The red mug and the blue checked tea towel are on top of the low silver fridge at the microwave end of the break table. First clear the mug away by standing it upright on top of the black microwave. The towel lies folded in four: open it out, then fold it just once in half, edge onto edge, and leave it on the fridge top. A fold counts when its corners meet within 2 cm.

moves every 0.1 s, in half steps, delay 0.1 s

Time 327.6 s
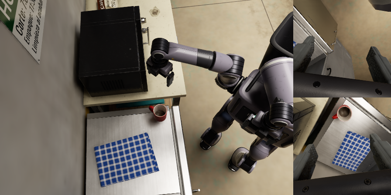C565 R503735381500600499577499436094e571702374 L594735317500600500576500435094e661702298

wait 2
Re503494518
Re505490529
R500512500500506503500e513492520
R500542497496518508500e530494497
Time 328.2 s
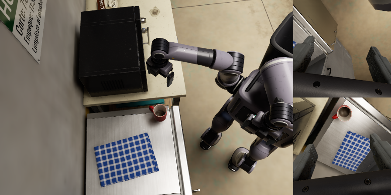C565 R503735381500600499577499436094e571701377 L594735317500600500576500435094e661702298

R502568493493526513500e541498478
R502576493492530516500e544504471
R504576495492530516500e538508471
R502576493492530516500e535508470
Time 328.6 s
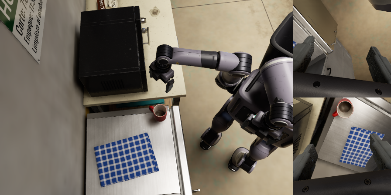C565 R503748380491600496564503423094e579701374 L594735317500600500576500435094e661702298

R502576493492530516500e530510470
R502576493491530515500e522512470
R501576494491530515500e518514471
R501576494494530515500e516508485
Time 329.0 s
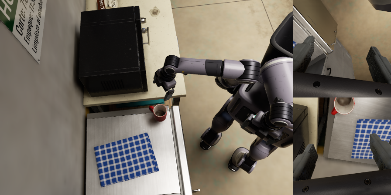C565 R504765379479597493544504410094e585703367 L594735317500600500576500435094e661702298

R502576496494530515500e513502497
R502576496492530516500e506498501
R500578497491528515500e496500498
R502582499494522512500e480502497
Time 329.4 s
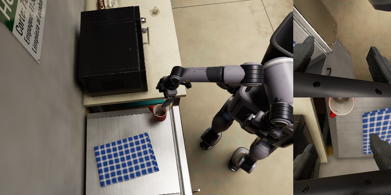C565 R504782378466594495521502402094e588704365 L594735317500600500576500435094e661702298

R502588499496516508500e462498507
R500594497e437496516
R500588500498502501500e429498519
R500556500e448500518
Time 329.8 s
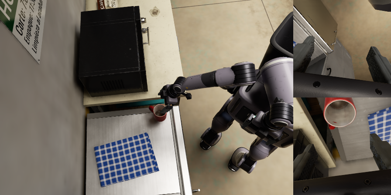C565 R504801377460591496509500400094e579704367 L594735317500600500576500435094e661702298

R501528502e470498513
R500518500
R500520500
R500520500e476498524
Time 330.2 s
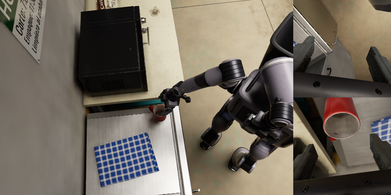C565 R505810377460591496509500400094e570703370 L594735317500600500576500435094e661702298

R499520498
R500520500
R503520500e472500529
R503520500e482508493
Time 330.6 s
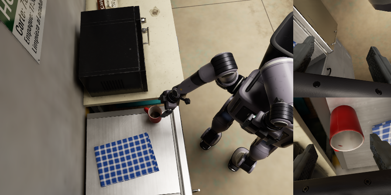C565 R504815377459591496509500400094e563703378 L594735317500600500576500435094e661702298

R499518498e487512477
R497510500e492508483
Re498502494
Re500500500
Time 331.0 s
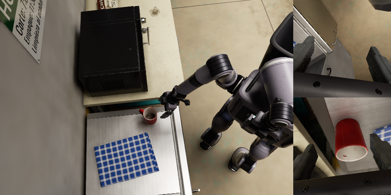C565 R505819377460591496509500400094e560705376 L594735317500600500576500435094e661702298

hold
R499500498
R484502495
R467506490
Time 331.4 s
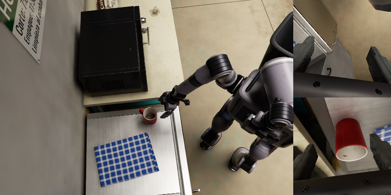C565 R504819377460591496509500400094e560705376 L594735317500600500576500435094e661702298

R457506487e475514494
R455510487e482526453
R447518483e477540427
R448532485e467548434
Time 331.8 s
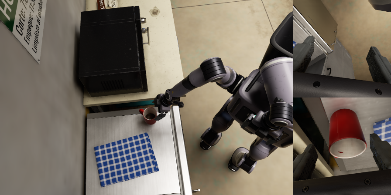C565 R495821374460591496509500400094e554708374 L594735317500600500576500435094e661702298

R464548492e464552447
R478556497e469560440
R484556495501500502500e479572427
R486546495e488566436
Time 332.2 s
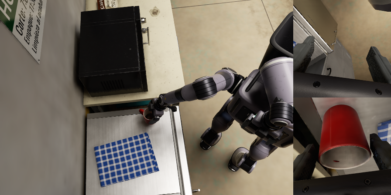C565 R487832373460592496509500400094e547720360 L594735317500600500576500435094e661702298

R494524499
hold
hold
R500500500
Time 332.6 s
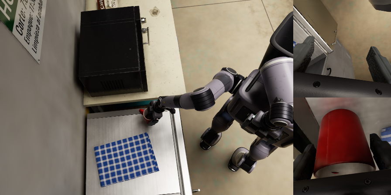C565 R486836373459591497508500400094e545729352 L594735317500600500576500435094e661702298

R500500500500500500492
R500500500
hold
hold
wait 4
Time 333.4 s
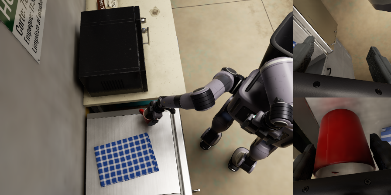C565 R486836373459591497509500400094e545728352 L594735317500600500576500435094e661702298

R500500500500500500492
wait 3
R500500500500500500492
hold
hold
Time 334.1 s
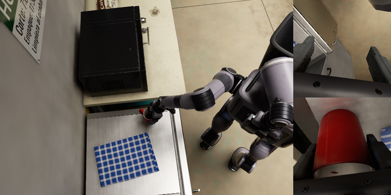C565 R486836372459591497509500400084e545729352 L594735317500600500576500435094e661702298

R500474500e518488497
R497444500e540480487
R490414497e553472487
R485398497e554470491
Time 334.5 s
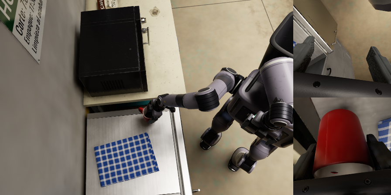C565 R486828372460591497509500400084e550726350 L594735317500600500576500435094e661702298

R480392497e551474494
R479392499
R479394499
R478394497
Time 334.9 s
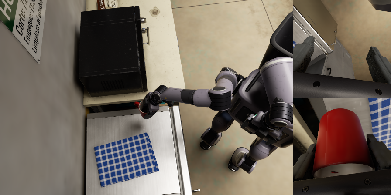C565 R481805372459591497508500400084e561721349 L594735317500600500576500435094e661702298

R478394497
R479394496e513484513
R480394497
R479394499
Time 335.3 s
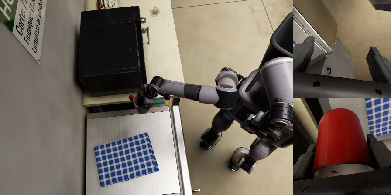C565 R476782371460591497508500400084e565718349 L594735317500600500576500435094e661702298

R478394497500498500500
R476396501e484482528
R475402520500502500500e477480538
R471414540e467482546
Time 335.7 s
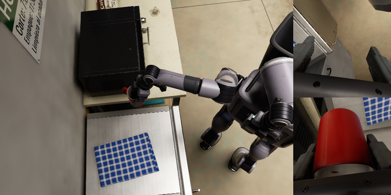C565 R471759372460592497509500400084e563715354 L594735317500600500576500435094e661702298

R467442568500508503500e459486549
R466468590500512503500e456490551
R467488598500512500500e456494551
R468496603500512500500e456498554
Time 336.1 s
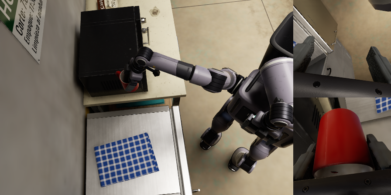C565 R464748388460591499502500400084e555712364 L594735317500600500576500435094e661702298

R469500604501514502500e457502556
R469500604501514502500e458506560
R469502604501512502500
R470508599501512502500
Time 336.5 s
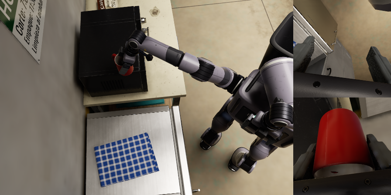C565 R457748411460592503492500400084e545712377 L594735317500600500576500435094e661702298

R479530574500510500500
R487550545
R495536519501502502500
R500510503
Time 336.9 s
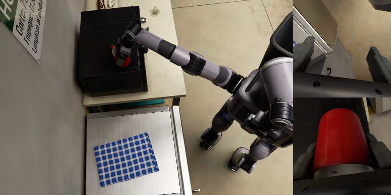C565 R453756426460592505486500401084e537716387 L594735317500600500576500435094e661702298

hold
hold
R500508500
R500518500
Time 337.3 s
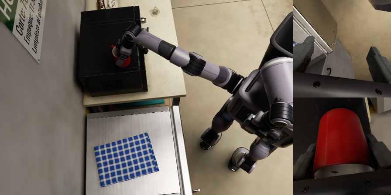C565 R453757426460591506486500401084e537716386 L594735317500600500576500435094e661702298

R502520499
R502520499500500500511
R500512500
hold
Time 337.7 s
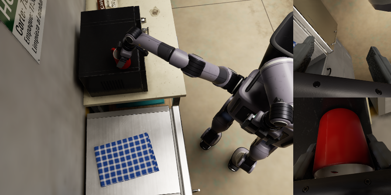C565 R453762426460591506486500401084e537717385 L594735317500600500576500435094e661702298

hold
hold
hold
R507462500e511488511
R515426496
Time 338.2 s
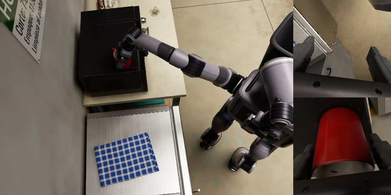C565 R453761426460592506486500401094e537717385 L594735317500600500576500435094e661702298

R521410491
R519420485500496500500
R517446469509474498500
R518472451518448497495
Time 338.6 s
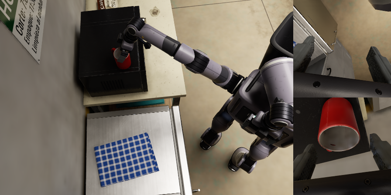C565 R457743423460591505490501401094e540713388 L594735317500600500576500435094e661702298

R518490435523434497500
R519500430525432496492e535482473
R518506428525432496500e533484477
R518506428525430496500e529488475
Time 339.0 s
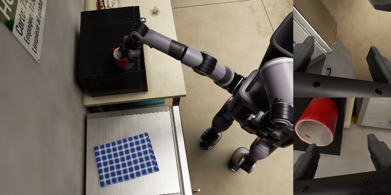C565 R461741409460592501538518409086e547709383 L594735317500600500576500435094e661702298

R518506428525430496500e526490478
R516504429523430497496e525490483
R514504436522430499500e524490492
R515504441520428500500
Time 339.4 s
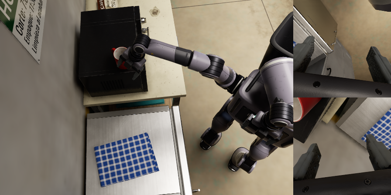C565 R465742393462592497579531446082e553707378 L594735317500600500576500435094e661702298

R515504441518428501500
R515506441518430504495
R515510441520428503500
R515512441518428501500e508502484
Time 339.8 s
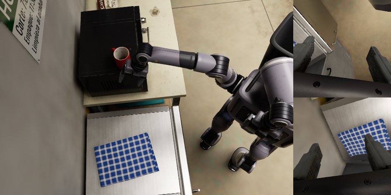C565 R468743380464593491593537500077e558705376 L594735317500600500576500435094e661702298

R513520442518428501500e504508472
R512528440518428504496e504510472
R510536441513428507500e508508474
R510538444507426509497e508506478
